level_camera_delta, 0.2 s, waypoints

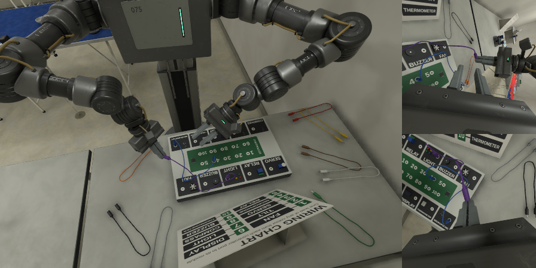R -186 652 368, 34 91 -24, -57 -1 -82, 2. L -45 592 390, -76 56 -33, -65 -67 35, 27. Base. Camera 831, -5 82 57, 100 6 0

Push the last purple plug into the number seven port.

R500500500500500500498 L450512492516502524500 B500500500
